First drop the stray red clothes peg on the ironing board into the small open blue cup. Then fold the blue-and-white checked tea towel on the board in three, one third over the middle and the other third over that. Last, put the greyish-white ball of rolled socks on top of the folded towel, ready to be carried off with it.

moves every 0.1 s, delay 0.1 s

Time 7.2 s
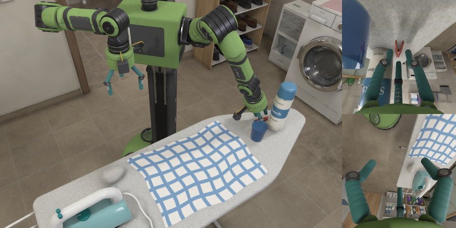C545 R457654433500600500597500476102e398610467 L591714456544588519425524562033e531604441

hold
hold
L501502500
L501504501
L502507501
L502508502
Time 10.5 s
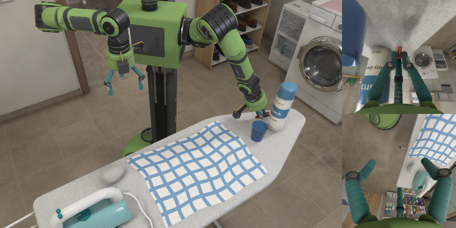C545 R457654432500600500597500476102e398610467 L590711458544588518425524562014e531602442

L488472499490484505500
L490480496487481506500
L490483494486480507500
L490484492485479507500
L489484492485479507500
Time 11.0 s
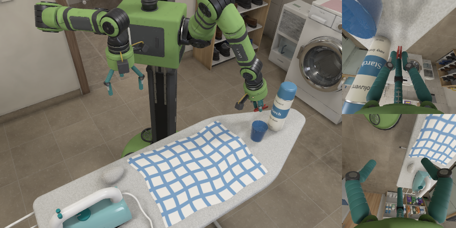C545 R457654432500600500597500476102e398610467 L586701457534593513413526541015e529590452

L489485492485479507500
L490485491486479507500
L492487490486480507500
L493487489485479507500
L493489488485480507500
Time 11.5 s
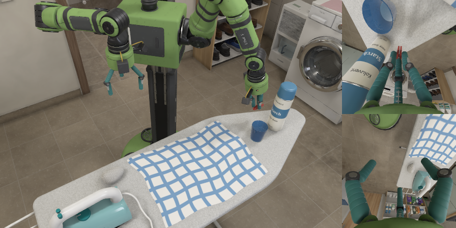C545 R457654433500600500597500476102e398610467 L582695454523597503403523511015e531582462

L494489488485479507500
L495490487485480507500
L496491486485479507500
L497493484485480507500
L499494484485479507500e516494518
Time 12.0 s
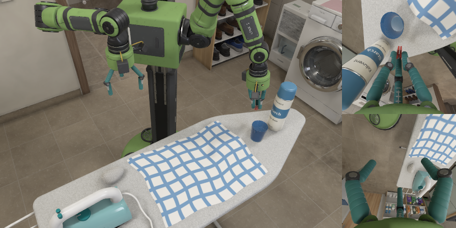C545 R457654433500600500597500476102e398610467 L580691449515598489403513481015e535578471

L500495483485479507500e518496518
L501496482485479507500
L502497481485480507500
L503498480485480507500e524500519
L503499479485480507500e523501515
